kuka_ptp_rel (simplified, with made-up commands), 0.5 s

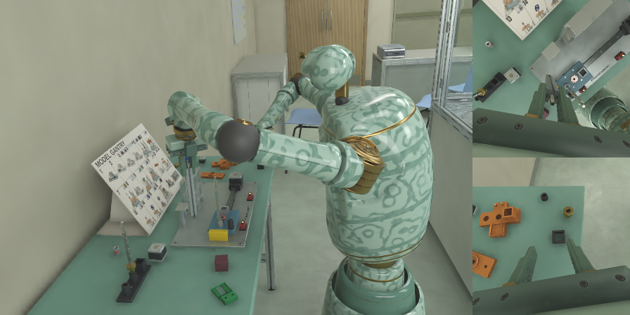R joints 132 66 -139 134 -164 118 101, 424 -421 69, 20 -60 -78, -95 -31 0, 52. L joints 130 28 -102 88 -97 95 -27, 574 103 240, 13 -17 -98, -83 -56 -1, 19. Torso joints 213. Base. Camera 234 1140 704, 17 -91 -37, -99 -15 -8

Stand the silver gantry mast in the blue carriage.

R: PTP_REL {A1 -5.49, A2 -6.46, A3 -3.75, A4 -5.84, A5 0.04, A6 -0.22, A7 12.00}
L: PTP_REL {A1 -1.61, A2 -7.64, A3 4.19, A4 4.76, A5 4.10, A6 -1.25, A7 -14.74}
L: GRIP(9.9)
